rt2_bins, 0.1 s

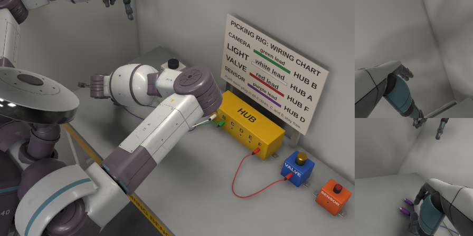R 585 301 28, 16 6 -98, 91 38 17, 12, tips 24 35 133, 26 81 135, 9 55 93. L 757 516 276, 1 0 -100, 0 -100 0, 119, tips 22 14 152, 30 -130 154, 6 -130 154. Base. Camera -36 -740 1209, 45 50 -74, 75 -66 0

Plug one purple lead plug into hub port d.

0 127 128 127 128 128 129 229 128 128 128 128 128 128 128 128 128 128 128 128 128 128 128 0 128 128 128 128 128 128 128 128 128 128 128 128
